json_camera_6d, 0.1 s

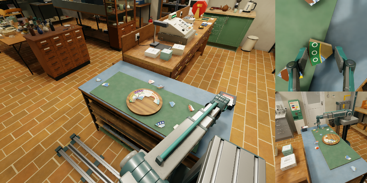R 486 225 894, 0 73 68, 96 20 -21, 55. Base. Camera 1601, 0 -74 -68
{"arm": {"position": [0.486, 0.225, 0.894], "rotation": [0.289, -0.650, 0.703, 0.957, 0.195, -0.213], "gripper": 0.055}, "base": [0.000, 0.000, 0.000]}

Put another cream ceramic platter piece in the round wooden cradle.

{"arm": {"position": [0.486, 0.225, 0.893], "rotation": [0.287, -0.650, 0.704, 0.958, 0.194, -0.211], "gripper": 0.041}, "base": [0.000, 0.000, 0.000]}
